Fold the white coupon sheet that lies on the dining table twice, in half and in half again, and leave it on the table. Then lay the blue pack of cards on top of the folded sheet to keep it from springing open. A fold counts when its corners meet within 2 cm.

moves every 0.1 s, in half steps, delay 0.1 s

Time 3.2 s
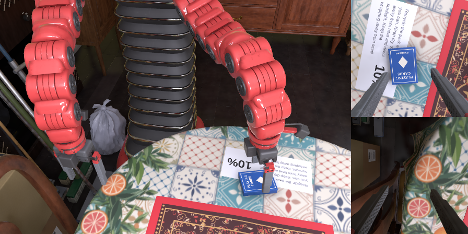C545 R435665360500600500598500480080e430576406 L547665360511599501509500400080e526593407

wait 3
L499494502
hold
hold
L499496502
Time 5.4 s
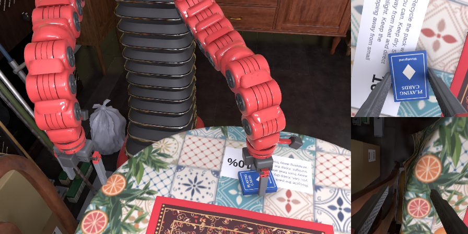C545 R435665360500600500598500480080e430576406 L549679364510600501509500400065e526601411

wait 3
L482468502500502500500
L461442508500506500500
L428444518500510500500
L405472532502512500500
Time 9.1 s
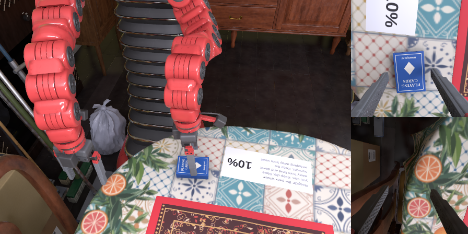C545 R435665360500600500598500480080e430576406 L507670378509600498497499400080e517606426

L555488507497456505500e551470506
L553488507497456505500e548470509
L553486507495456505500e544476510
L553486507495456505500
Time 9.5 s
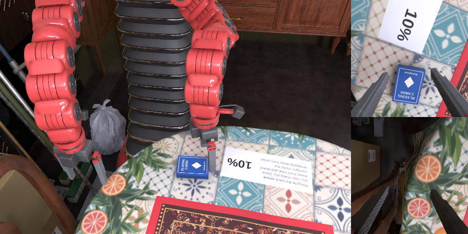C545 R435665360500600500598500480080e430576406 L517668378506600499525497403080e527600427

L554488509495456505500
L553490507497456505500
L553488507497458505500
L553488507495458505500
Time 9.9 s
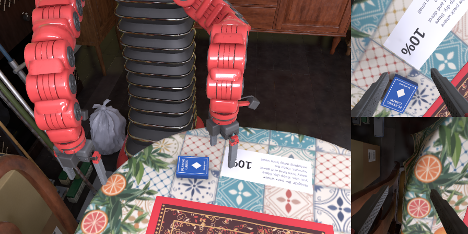C545 R435664360500600500598500480080e430576406 L527666379503600498551497414080e534599430

L553488507495456505500
L553488507495456505500
L553486505495456505500
L553486505495456505500
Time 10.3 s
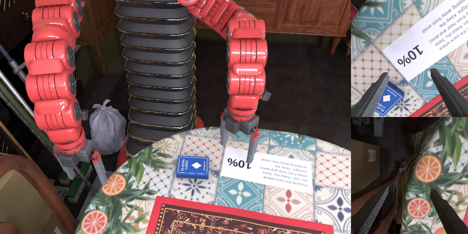C545 R435665360500600500598500480080e430576406 L537664380500600496573497431080e540597433

L553488505495456505500
L553488507495458505500
L551486508497458505500
L551486508497456505500
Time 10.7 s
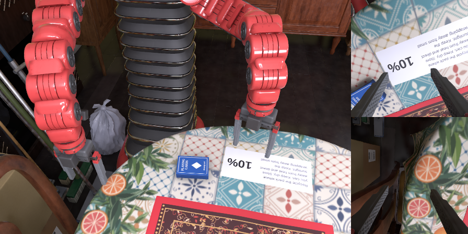C545 R435665360500600500598500480080e430576406 L548663380498600493589498454080e546596435

L545488505497462503500
L528494505496476501500
hold
L501498504500498500500
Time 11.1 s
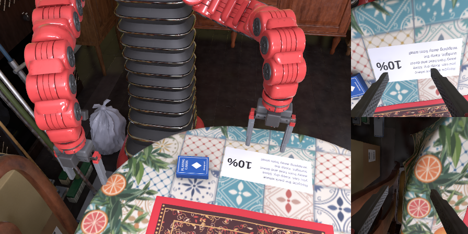C545 R435665360500600500598500480080e430576406 L555661381497600491596500473080e549595437

hold
L499496502
L497512503
L495552505
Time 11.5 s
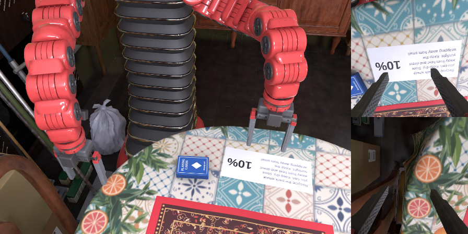C545 R435665360500600500598500480080e430576406 L555661381497600491596500474080e548595436

L493584506
L493590504
L494570501500502498500
L498542499
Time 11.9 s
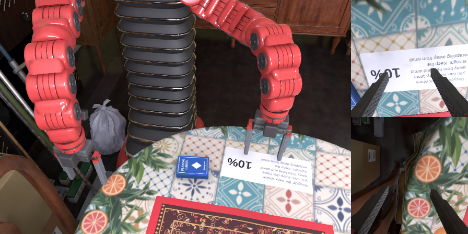C545 R435665360500600500598500480080e430576406 L554676382497600492597501474080e545603436

L498524499500500498500
L498514500
L498510500
L498508500
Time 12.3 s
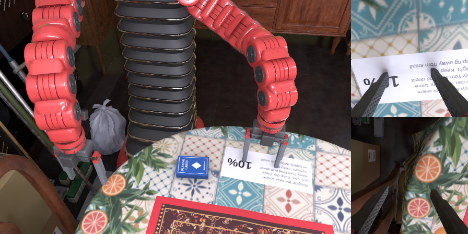C545 R435664360500600500598500480080e430576406 L554680381498600492596500474080e543605435

hold
hold
L497508503500502500500
L494508510502512500500
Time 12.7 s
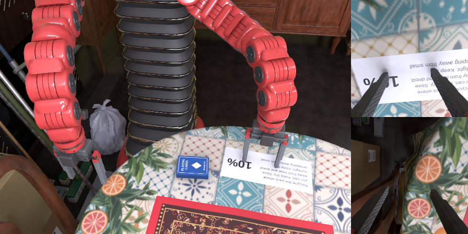C545 R434664360500600500598500480080e430576406 L554681381498600492596500473080e543605434

L488508519508528498500
L485508531509540496500
L484508535511544495500
L487508538509544496500
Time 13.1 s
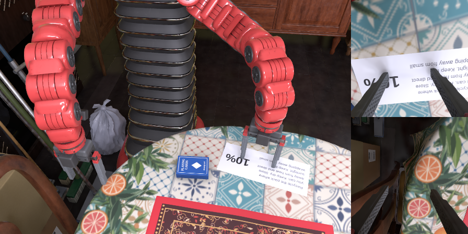C545 R435665360500600500598500480080e430576406 L552681385498600496589500455079e543605435

L487508538507546496500
L487508536503546497500
R499496504 L488508536501546498500
L488508536501546498500
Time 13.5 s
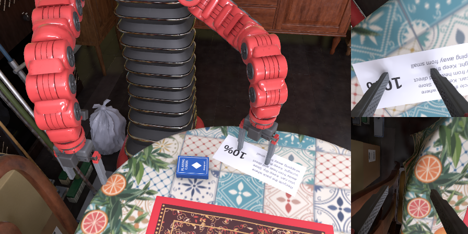C545 R435665360500600500598500480080e430576406 L550681390499600499574500432079e544606439

L488510536501546498500
L488508536501548498500
L490508535502546500500
L490510533502546500500
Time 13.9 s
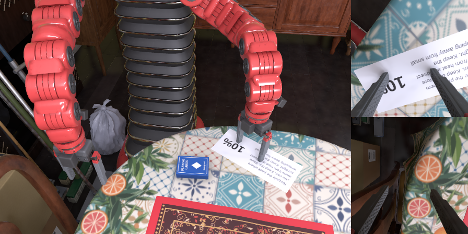C545 R434665360500600500598500480080e430576406 L548681395499600500552500414079e545606444

L489510532500546500500
L487508532500548500500
L487508532500546500500
L489510532500546498500
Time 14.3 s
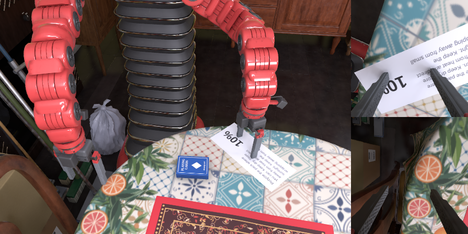C545 R434665360500600500598500480080e430576406 L546681399499600500525500403079e546607449

L489510532500546500500
L489510532500546500500
L489508530500546500500
L491508523500534500500
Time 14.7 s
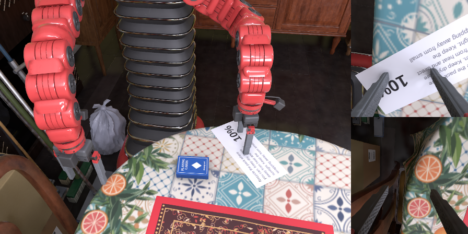C545 R434664360500600500598500480080e430576406 L544681403500600500498500400079e547606453

hold
hold
hold
L498510509500506500500
L497510511502514500500
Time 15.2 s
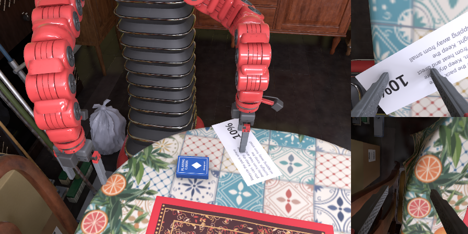C545 R434664360500600500598500480080e430576406 L544681404500600500490500401079e547606453

L498510515502524500500
L496510517502528501500
L496510517502530501500
L496510517502530500500
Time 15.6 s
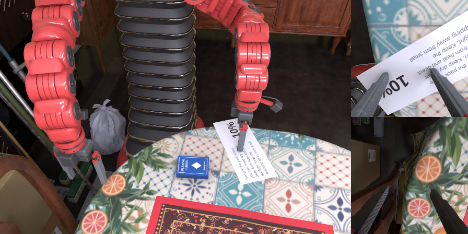C545 R434664360500600500598500480080e430576406 L543681406500600500475500403080e547606455

L496510517502532500500
L496510517502532500500
L496510517502530501500
L496510516502530500500
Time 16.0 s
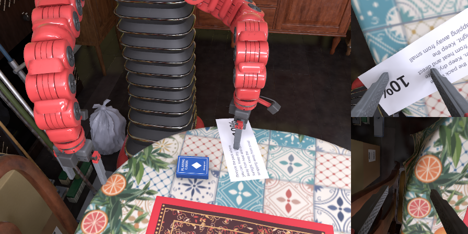C545 R434664360500600500598500480080e430576406 L543681407500600500458500409079e548605456

L497510513502526500500
L499510511502518500500
hold
hold
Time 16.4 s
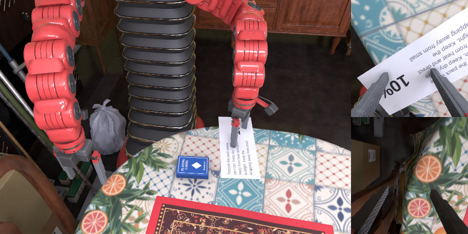C545 R434664360500600500598500480080e430576406 L542681408500600500448500414080e548605457

hold
L498504509502486500497e492516502
L498494509500472500495e493518506
Re499506502 L498486507498460500494e494512510
L497478505496458501497e498504509
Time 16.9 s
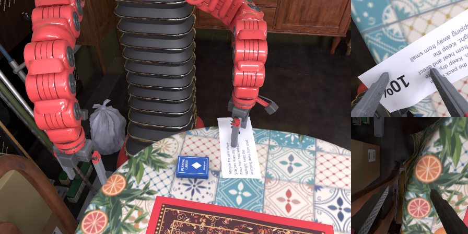C545 R435665360500600500598500480080e430576406 L542680409500600500458500409074e547607458

L495476505494456501500
L496474509492458502500
L500472523484466504500
L502472541474474504500
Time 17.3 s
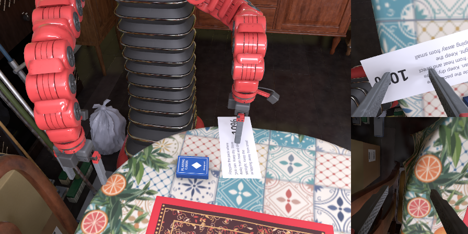C545 R435664360500600500598500480080e430576406 L542676410500600495483495402072e548607464

L504472557466486504500
L502474564462494505497e485494652
Re499506504 L498480566458500506497e457510657
L500486564456502505500e424528655
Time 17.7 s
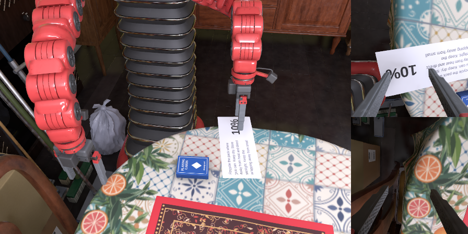C545 R435664360500600500598500480080e430576406 L543671419499597475493475403069e546606490

L498498556454502505500e397542639
L502512547453500504495e386548613
L499532529455500503500e400548585
Re499506504 L501548512457500503492e428548557
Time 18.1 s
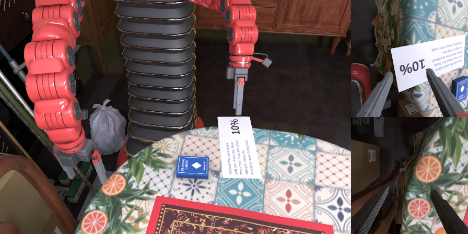C545 R434664360500600500598500480080e430576406 L543672429495586450493449414064e528613512

Re499506502 L503550487467500500500e466544521
R499498504e499502502 L501540465e491540488
Re500498500 L499522463493500498500e502528477
L498506478e502512483
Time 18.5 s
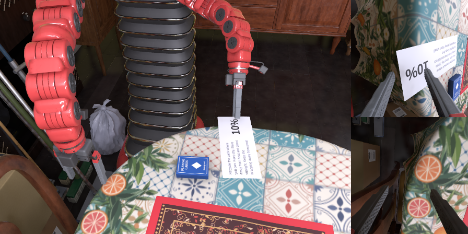C545 R435664360500600500598500480080e430577406 L543680425494576435495435424056e525621513

R499498504 Le501502496
hold
hold
L496498501500494500478
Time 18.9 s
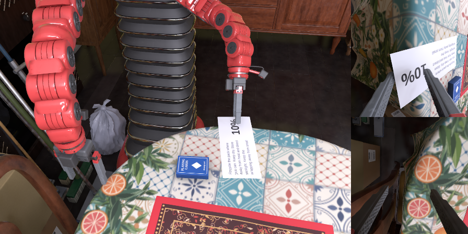C545 R435665360500600500598500480080e430576406 L543681424494576435494435425056e525621513

L492496500500490500460
L492494500500492500460
R501498506500500498491e501512506 L496494501498496499460
R514500513499502496500e516538521 L499496502498500500460
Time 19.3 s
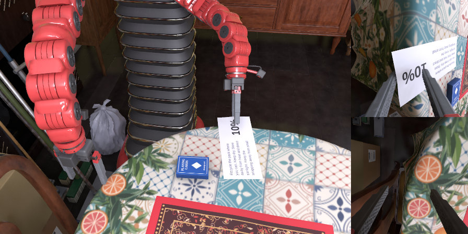C545 R435664360500600500598500480080e430576406 L542680423497576435497435424033e523621513

R522498521499502494500e518554539
R529498526497500495500e519552543 L500496502500500500500
R529496526496500493500e509536537
R531498525498502492500e503528530
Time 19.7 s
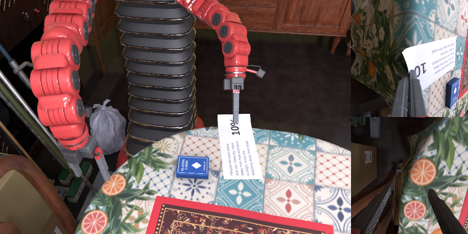C545 R439664363503600499598496479071e433586413 L542680423497575434497434425002e523621513

R532498527498502490491e498526532 L499498502
R552498541497504486500e492538543 L498496500
R576498557495504481490e482554558 L498494500502500500500
R594496571495504479500 L498476507515500500500
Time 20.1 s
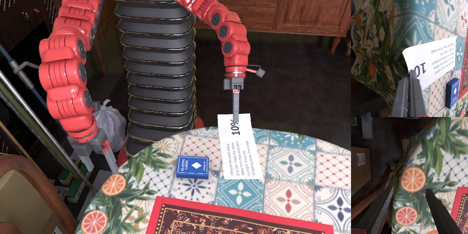C545 R447664369510599497597489478055e431593421 L542680423497576434497434425002e523621513

R596498577494502477491 L497458511527500501500
R575500561497502480500 L499458513531500500500
R552500543498502484500 L502470508525502500500
R534500527499502490500 L502480501516502500500
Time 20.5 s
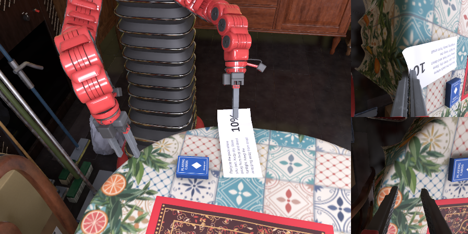C545 R462663380522597492594477477043e429602431 L542674425498584446497446416002e526617508

R529500524500502492500 L502484500513500501500
R526498522500502492500 L500482500511500501500
R526496520498502492500 L501480496510502499500e549468483
R526496520498500492500 L500482498512502499500e584426491
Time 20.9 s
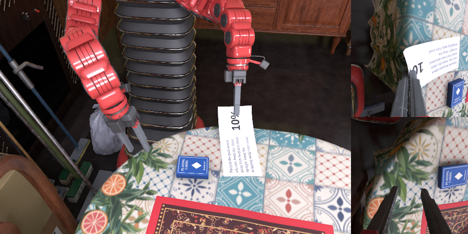C545 R468664384527596492593472476043e429605434 L542671424498588453497453412002e530615503

R536500530498500490491 L499480496518500499500e604402472
R562502548498502484500 L499470486529498501500e597416426
R585502565495504479482 L500460469539500500500e576460376
R596500571494504475500 L500460451545500499500
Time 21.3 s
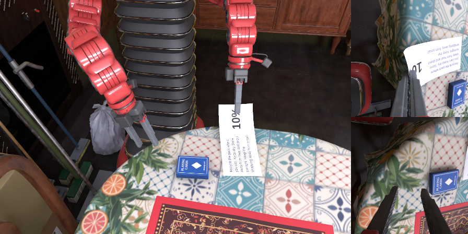C545 R477664390533594490590465475030e430610441 L542667422498594466497466406002e547601492

R597504573494504475491e515544566 L497470431545500499500
R595504573494504475500 L496486410543500497500
R595506575496504474493 L492504395536500497500
R597504573496504474500 L491524389528500497500
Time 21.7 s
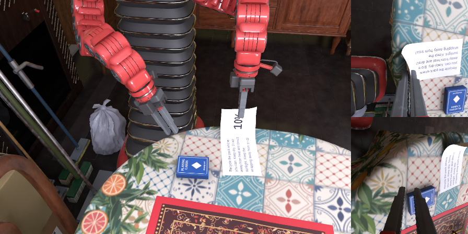C545 R494665403546587484584451475009e434618454 L542663409498600491497491400002e551601458

R594504571494504475492 L489540398520500497500
R586504569494504477500 L492550418e447504396
R568502557495504481500 L494546444
R540500535 L499528471
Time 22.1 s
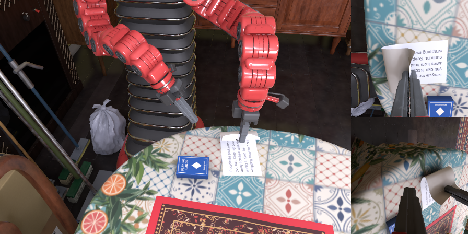C545 R512666415558579480575439475000e440624465 L541670391498600504497504400002e542601436

R516500515499500494500
hold
hold
hold
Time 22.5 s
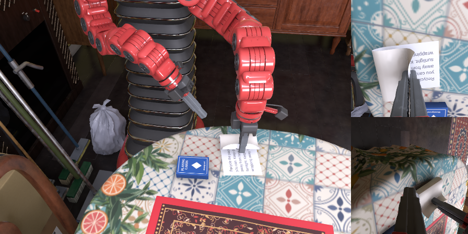C545 R515666417561577479572436475000e440625467 L541673388500600503497503400002e541602436

R499498502
hold
R499496504
hold
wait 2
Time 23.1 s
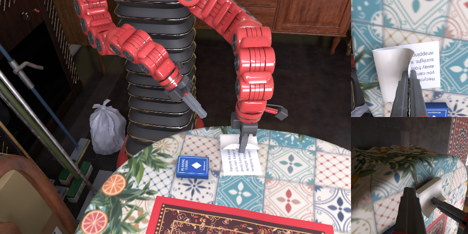C545 R515666418561577479572436475000e440625467 L541673388499600503496503400002e541602436

R516500465 L501512471492496500500
R536502429 L502526444485494500500
R549502401 L501538440483494498500
R550500397 L500536459485498498500
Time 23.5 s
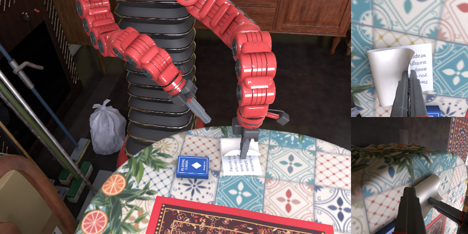C545 R520667407561577480572436475000e446622458 L541677381499600497499497400002e538604432

R551500399 L500522484
R548504405
R543518425
R538536447
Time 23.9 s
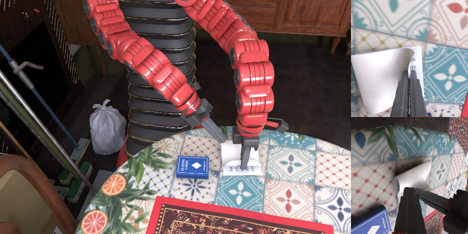C545 R530669389561577480572436475000e457613443 L541680378500600493499493400002e537606433

R533546467 L499500502
R530546480
R518540491 L500500500500500500518
R508524500 L499498490
